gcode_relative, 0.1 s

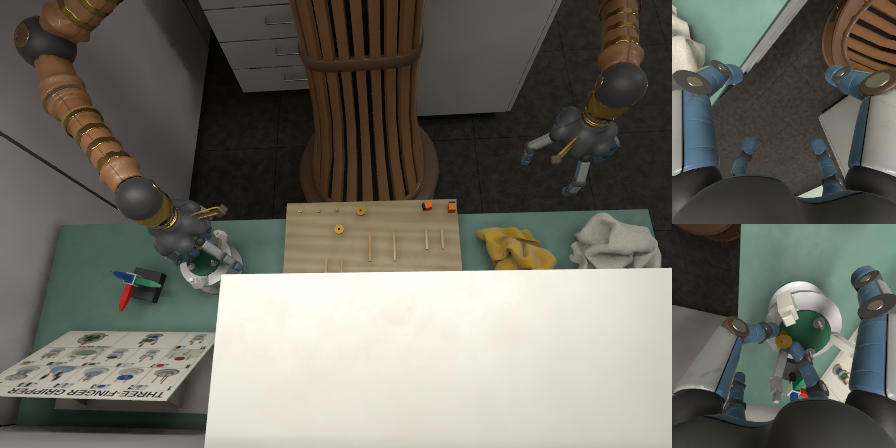R 551 -395 134, 0 0 -100, 86 -51 0, 26, tips 0 -23 178, 118 0 176, 1 22 179, -119 0 176. L 340 499 109, 0 0 -100, -1 -100 0, 150, tips 0 85 179, 85 0 179, 0 -84 179, -84 0 179. Base. Camera 861 50 1125, -33 -10 -94, -1 99 -10

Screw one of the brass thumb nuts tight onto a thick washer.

T1 G91 G1 X-0.4 Y-0.1 Z-0.2 A-0.2 B-0.2 C11.3 S28.6
T2 G91 G1 X0.0 Y0.0 Z0.0 A0.0 B0.0 C0.0 S150.2
